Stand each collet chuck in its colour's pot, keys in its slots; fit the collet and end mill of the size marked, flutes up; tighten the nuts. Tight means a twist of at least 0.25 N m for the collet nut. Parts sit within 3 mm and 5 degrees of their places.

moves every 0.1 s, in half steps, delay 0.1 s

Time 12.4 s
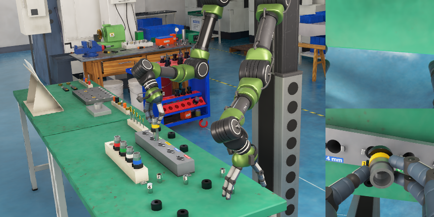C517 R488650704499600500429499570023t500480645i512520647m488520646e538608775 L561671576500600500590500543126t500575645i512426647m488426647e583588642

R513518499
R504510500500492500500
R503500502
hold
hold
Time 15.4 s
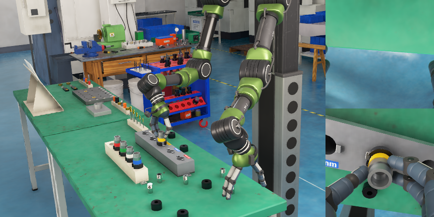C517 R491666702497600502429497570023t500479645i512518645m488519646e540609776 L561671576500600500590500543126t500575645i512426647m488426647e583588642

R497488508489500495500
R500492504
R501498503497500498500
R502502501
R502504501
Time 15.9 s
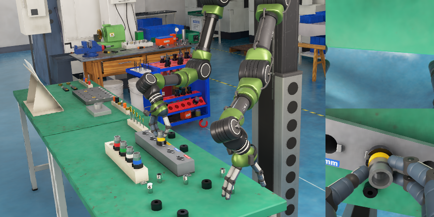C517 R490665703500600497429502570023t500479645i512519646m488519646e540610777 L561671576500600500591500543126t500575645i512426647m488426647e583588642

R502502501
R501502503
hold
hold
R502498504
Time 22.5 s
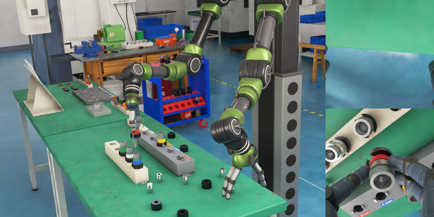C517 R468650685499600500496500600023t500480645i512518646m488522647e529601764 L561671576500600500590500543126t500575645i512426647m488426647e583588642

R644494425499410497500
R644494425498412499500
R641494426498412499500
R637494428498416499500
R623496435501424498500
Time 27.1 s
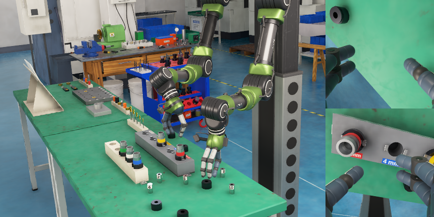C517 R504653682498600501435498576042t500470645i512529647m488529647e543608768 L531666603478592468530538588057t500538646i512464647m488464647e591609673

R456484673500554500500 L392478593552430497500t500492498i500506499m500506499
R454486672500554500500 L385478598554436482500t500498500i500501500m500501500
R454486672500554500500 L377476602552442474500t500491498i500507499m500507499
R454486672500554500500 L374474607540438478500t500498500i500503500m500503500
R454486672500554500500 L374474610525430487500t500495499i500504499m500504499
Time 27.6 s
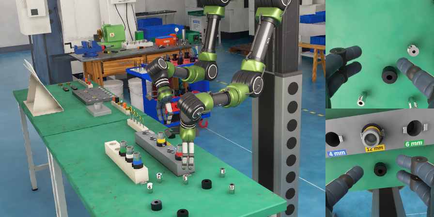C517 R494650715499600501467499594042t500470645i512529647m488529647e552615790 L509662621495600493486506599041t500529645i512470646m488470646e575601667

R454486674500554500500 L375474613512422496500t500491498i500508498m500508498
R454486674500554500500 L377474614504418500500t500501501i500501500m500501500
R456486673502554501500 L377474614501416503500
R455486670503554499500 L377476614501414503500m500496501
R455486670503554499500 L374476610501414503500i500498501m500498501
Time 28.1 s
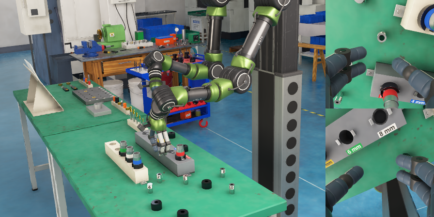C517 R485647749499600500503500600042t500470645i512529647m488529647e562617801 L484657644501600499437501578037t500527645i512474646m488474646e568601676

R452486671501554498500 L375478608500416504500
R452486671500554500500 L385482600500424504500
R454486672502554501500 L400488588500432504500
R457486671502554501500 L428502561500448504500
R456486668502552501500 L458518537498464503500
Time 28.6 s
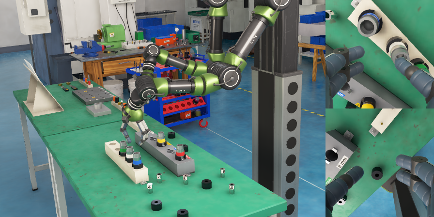C517 R475644783500600500539500592042t500470645i512529647m488529647e563617802 L461654663501600500406501535040t500529646i512472647m488472647e559597685

R459488656502550501500 L482520517
R462488639502544501500
R470490611503536499500
R478492583503526499500
R489494552500516500500
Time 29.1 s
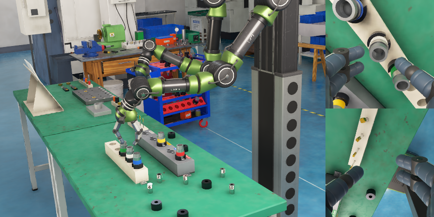C517 R467642810500600500565500576042t500470645i512529647m488529647e557617805 L457657667500600500403500524040t500529646i512472647m488472647e558597687

hold
R500498512502504501500
hold
hold
hold
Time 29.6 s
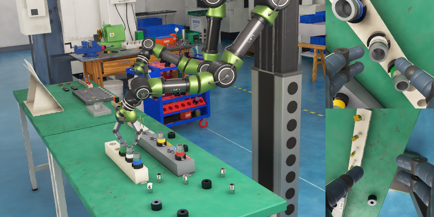C517 R466642815500600500569500572042t500470645i512529647m488529647e556617806 L457657667500600500403500524040t500529646i512472647m488472647e558597687

R503498499500500500500
hold
R504498498
L504496500
R503498495
hold
L503498499
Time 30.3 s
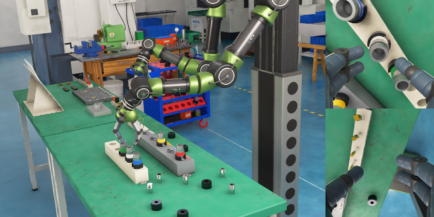C517 R466642815500600500569500572042t500470645i512529647m488529647e556617806 L458657667500600500403500524040t500529646i512472647m488472647e558597687

R503498499
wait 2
L501514498502498501500
L501528498
L502542497
L503548499
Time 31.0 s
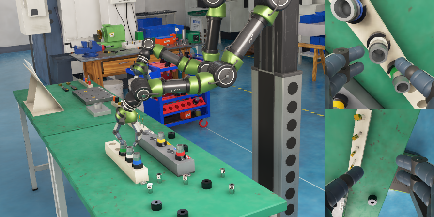C517 R466642815500600500569500572042t500470645i512529647m488529647e556617806 L457660667500600500403500523040t500529646i512472647m488472647e558597686

L503544499
L503536499500500500500
L503522499
hold
hold
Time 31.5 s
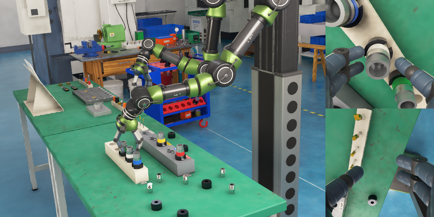C517 R466642815500600500569500572042t500470645i512529647m488529647e556617806 L457668666500600500403500523040t500529646i512472647m488472647e556596686

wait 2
Lt500495500i500505500m500505500
hold
Lt500495500i500505500m500505500
Lt500495500i500505500m500505500
Lt500495500i500505500m500505500
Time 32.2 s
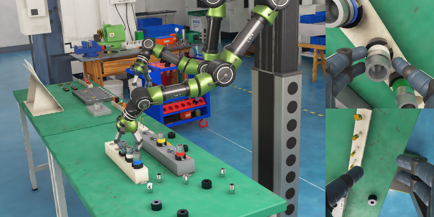C517 R466642815500600500569500572042t500470645i512529647m488529647e556617806 L457668666500600500403500523030t500524646i512477647m488477647e556596686

Lt500495500i500505500m500505500
Lt500499500i500501500m500502500
Lt500493497i500505498m500506498
Lt500486494i500510496m500511496
L503496499t500482493i500514495m500514495
L503476499t500483493
L503452499m500514495
L500426500
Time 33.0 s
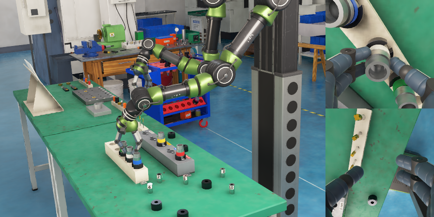C517 R466642815500600500569500572042t500470645i512529647m488529647e556617806 L457667666500600500403500523023t500520645i512480646m488479647e557596686

L502412504500502500500
L508412524500518500500
L513422551500538500500
L519444590500560500500
L522466623500574500500
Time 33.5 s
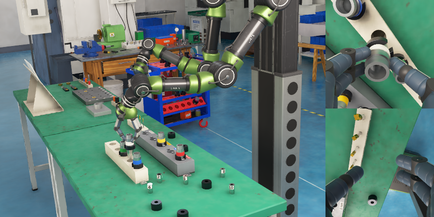C517 R466642815500600500569500572042t500470645i512529647m488529647e556617806 L458652671500600500406500535023t500520645i512480646m488479647e559598688

L526482646500582500500
L528490655500586500500
L529492657501588498500
L531492658503588499500
L531494658503588499500
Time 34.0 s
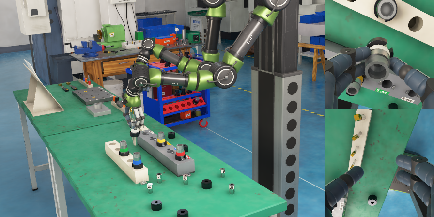C517 R466642815500600500569500572042t500470645i512529647m488529647e556617806 L463649700500600499440501580023t500520645i512480646m488479647e559600697

L531494658503588499500
L529494657502588501500
L529494653500586500500
L527498637501578498500
L523502614501566498500
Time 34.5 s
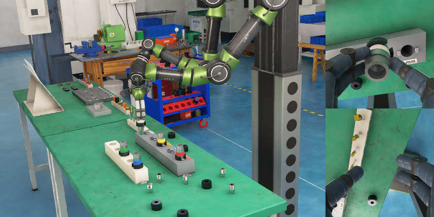C517 R466642815500600500569500572042t500470645i512529647m488529647e556617806 L468649731500600499496501600023t500519645i512480646m488479647e555596708

L518514577503548499500
L511522542503530499500
L507520516502516501500
hold
hold
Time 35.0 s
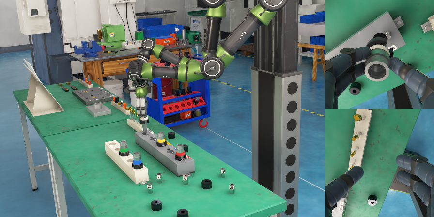C517 R466642815500600500569500572042t500470645i512529647m488529647e556617806 L470653744500600500523500597023t500519645i512480646m488479647e552593713

hold
L504494500500500500500
hold
hold
L504494500497500498500
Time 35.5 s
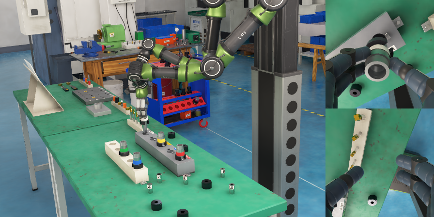C517 R466642815500600500569500572042t500470645i512529647m488529647e556617806 L470654744500600500524500597023t500519645i512480646m488479647e552593713

L503498502494502499500
L505508503494502499500
L503520502
L504530500
L503536499
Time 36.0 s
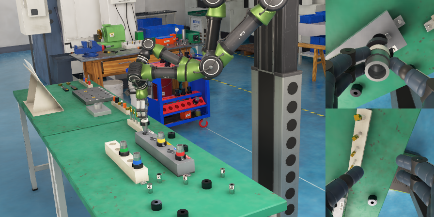C517 R466642815500600500569500572042t500470645i512529647m488529647e556617806 L471657744501600497524503597023t500519645i512480646m488479647e551592714

L503536499
L503532499
L503526499
L504520500
L504514500t500485494m500515494
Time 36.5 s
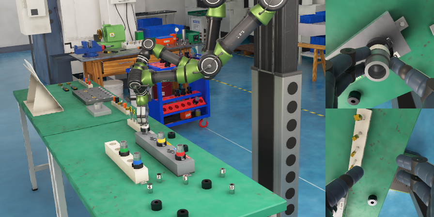C517 R466642815500600500569500572042t500470645i512529647m488529647e556617806 L470664744501600497524503597023t500519645i512480646m488479647e549591714

L504510500
L504506498
L503504499
hold
L503500499
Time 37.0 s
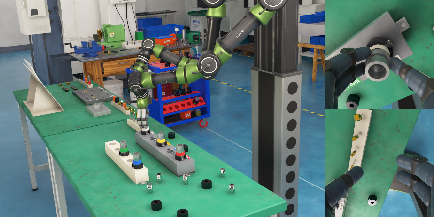C517 R466642815500600500569500572042t500470645i512529647m488529647e556617806 L470667744501600497524503597023t500520645i512480646m488480647e549590714

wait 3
L503500499t500489496i500510496m500511496
Lt500496499i500504499m500504499
Lt500501500i500499500m500499500
L503494499t500502500i500498500m500498500
L504476498t500503500i500497500m500497500
L502454497500498500500t500504500i500496500m500496500
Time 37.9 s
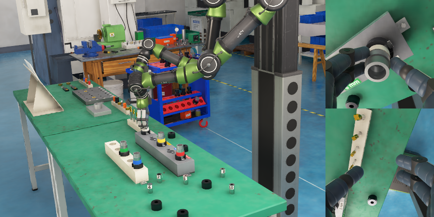C517 R466642815500600500569500572042t500470645i512529647m488529647e556617806 L470667744501600497524503597027t500522645i512478647m488477647e549590714

L500436488500486500500t500507500i500493500m500494500
L496432472500470500500
L485446441500448500500
L474462410502432501500t500502501
L464480388502420501500
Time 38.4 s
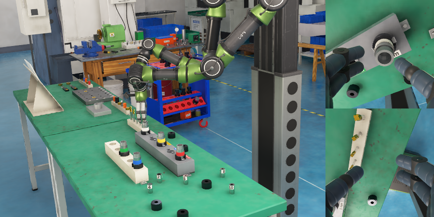C517 R466642815500600500569500572042t500470645i512529647m488529647e556617806 L469656739501600497506503600041t500529645i512471647m488471647e553594710

L460488376501414503500t500501500
L459492373501412503500
L459494373501412503500
L459492373501412503500
L459494373501412503500
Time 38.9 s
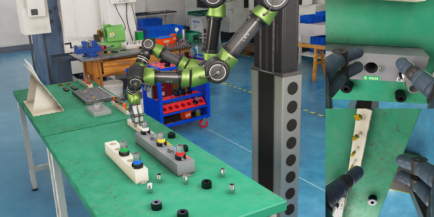C517 R466642815500600500569500572042t500470645i512529647m488529647e556617806 L460654715502600499449502586042t500530645i512471647m488471647e555596701

L459494373500412504500
L460496376498414503500
L463498385498420503500
L469502403499430502500
L481516432499448502500
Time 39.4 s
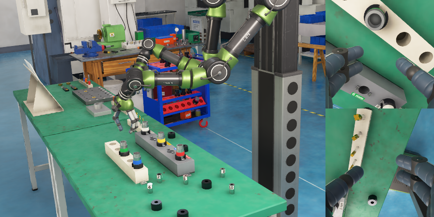C517 R466642815500600500569500572042t500470645i512529647m488529647e556617806 L452653690501600500410501543042t500530645i512471647m488471647e553594694

L489524460499464502500
L497522482499480502500
hold
hold
hold
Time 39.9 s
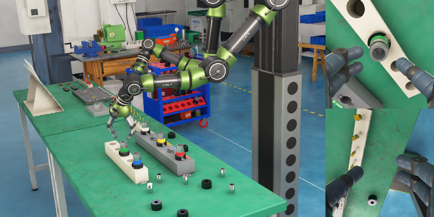C517 R466642815500600500569500572042t500470645i512529647m488529647e556617806 L449657684501600500403500524042t500530645i512471647m488471647e552593693

hold
hold
L503514499t500498500i500502500m500502500
L504528498t500495499i500504499m500505499
L504542498t500499500i500502500m500502500
L504546498i500499500m500499500
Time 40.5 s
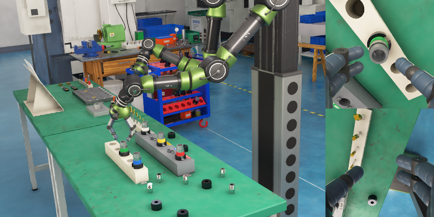C517 R466642815500600500569500572042t500470645i512529647m488529647e556617806 L449660684501600500403501524037t500527645i512473646m488473647e551593693

L503544499m500498500
L503534499i500499500
L503522499
hold
hold
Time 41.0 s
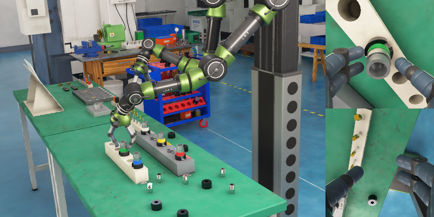C517 R466642815500600500569500572042t500470645i512529647m488529647e556617806 L449668683501600500403501524039t500528645i512472646m488472647e549591692

hold
hold
Lt500496500i500504500m500504500
Li500505500m500505500
Lt500496500m500505500
Lt500496500i500505500m500505500
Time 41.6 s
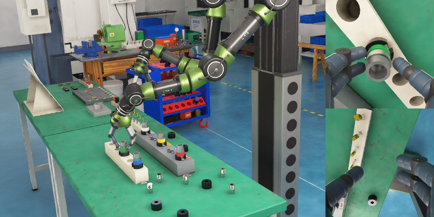C517 R466642815500600500569500572042t500470645i512529647m488529647e556617806 L449668683500600500403500524032t500525645i512476646m488476647e549591692

L503498499t500496500i500505500m500505500
Lt500496500m500505500
Lt500499500i500505500m500501500
Lt500495499i500504499m500504499
Lt500489496i500508497m500509497
L503494499t500483493i500512495m500514495
L503476499
L503452499t500484494i500513496m500514496
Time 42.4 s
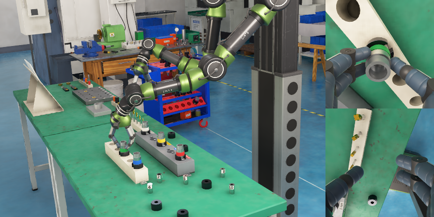C517 R466642815500600500569500572042t500470645i512529647m488529647e556617806 L449668683501600500403501524023t500520644i512480646m488480646e550591692

L503426499
L504412500499502502500
L511412509499518502500m500514495
L521424523500538500500
L536446544500558500500
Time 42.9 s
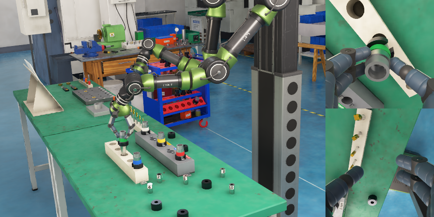C517 R466642815500600500569500572042t500470645i512529647m488529647e556617806 L450653685500600500405500531023t500520644i512480647m488480647e553594693

L551466562500574500500
L563482577500582500500
L567488582501586498500
L568492583501588498500
L569492586503590499500
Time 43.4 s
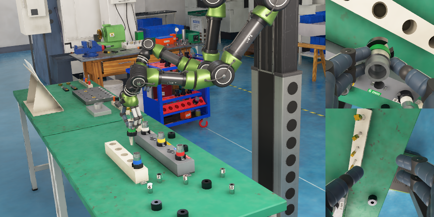C517 R466642815500600500569500572042t500470645i512529647m488529647e556617806 L461650699500600499435501576023t500520644i512480647m488480647e559599696

L570494584503590499500
L567494585503588499500
L568496583501588498500
L565498581501584498500
L559502572501578498500
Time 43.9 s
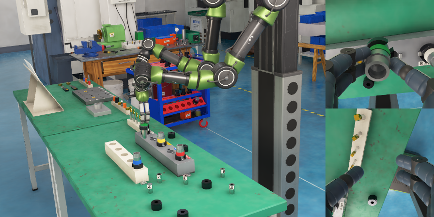C517 R466642815500600500569500572042t500470645i512529647m488529647e556617806 L474649716499600499490501600023t500520644i512480647m488480647e563602701

L550508560501566498500
L534516540501548498500
L521522520501532498500
L510516506
L504508500500508500500
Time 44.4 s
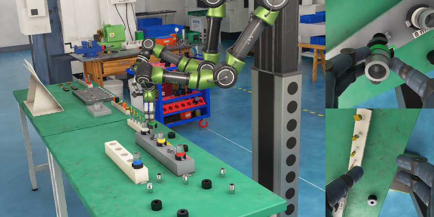C517 R466642815500600500569500572042t500470645i512529647m488529647e556617806 L480653724500600500523500597023t500520644i512480647m488480647e563602704

L504500500
hold
R504498500
Lt500486495
hold
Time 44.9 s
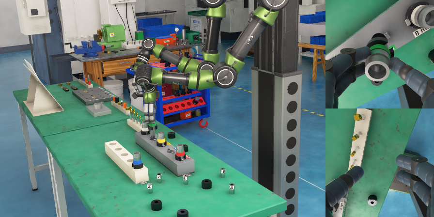C517 R466642815500600500569500572042t500470645i512529647m488529647e556617806 L481654724500600500524500597023t500520644i512480647m488480647e563602704

L503496499496500500500
L502498501493502500500
L502506501493502500500
L502518501
L503530499
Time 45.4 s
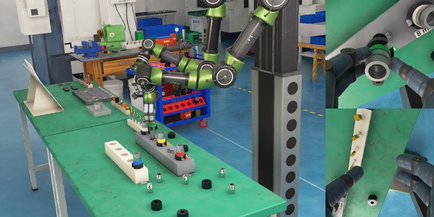C517 R466642815500600500569500572042t500470645i512529647m488529647e556617806 L480656724500600496525504597023t500520644i512481647m488480647e563602705

L503536499
L503536499
L503532499500500500500
L503526499
L503520499
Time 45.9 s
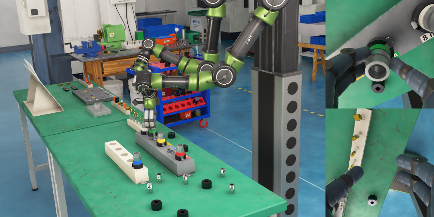C517 R466642815500600500569500572042t500470645i512529647m488529647e556617806 L480663724501600496525504597023t500520644i512481647m488480647e562602705

L503514499
L503510499
L503506499
L503504499
hold
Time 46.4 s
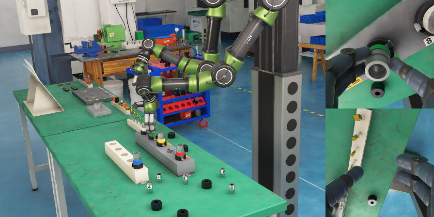C517 R466642815500600500569500572042t500470645i512529647m488529647e556617806 L480667724501600496525504597023t500520644i512481647m488480647e562602705

L503500499
hold
hold
hold
L503500499t500493498i500507498m500508498
Lt500501500i500501500m500501500
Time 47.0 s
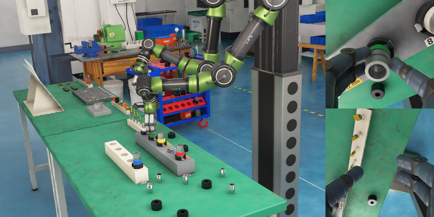C517 R466642815500600500569500572042t500470645i512529647m488529647e556617806 L480667724500600496525504597023t500520644i512481647m488480647e562601705

Lt500502500i500498500m500498500
L503494499t500503500i500497500m500497500
L503476499t500503500i500496500m500496500
L504452498500498500500t500507500i500492499m500492499
L501436487500484500500i500493500m500494500
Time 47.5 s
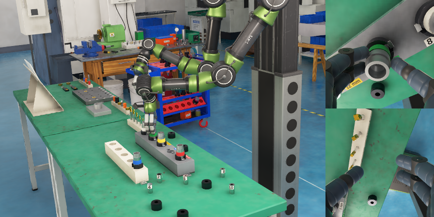C517 R466642815500600500569500572042t500470645i512529647m488529647e556617806 L480665724500600496525504597031t500524645i512477647m488476647e562602705

L499432468500466500500m500496500
L491446435502444501500t500502501i500498500m500499500
L485464403502426501500
L480480381501414503500
L478490373501410503500
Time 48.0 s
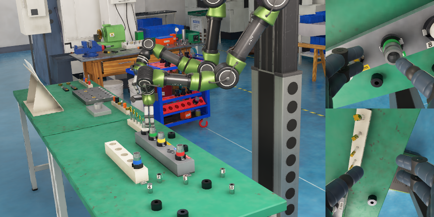C517 R466642815500600500569500572042t500470645i512529647m488529647e556617806 L478655713501600497494503600042t500530646i512471647m488471647e565604700

L477494370501408503500
L477494370501408503500
L479494369501408503500
L479496369501408503500
L477496367500408504500
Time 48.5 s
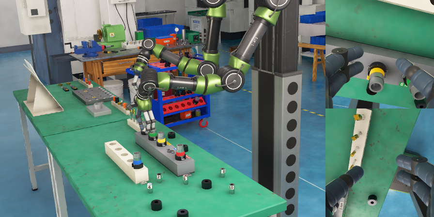C517 R466642815500600500569500572042t500470645i512529647m488529647e556617806 L473654688502600499435502576042t500530646i512471646m488471647e568605692

L477496367500408504500
L477494367500408504500
L477494370500408504500
L480498381499416502500
L482504397499426502500
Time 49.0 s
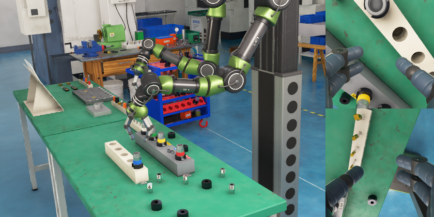C517 R466642815500600500569500572042t500470645i512529647m488529647e556617806 L468653662501600500403501522042t500530646i512471646m488471647e566602685

L488516429499444502500
L493526458499460502500
L498524480
hold
L503504499497496501500
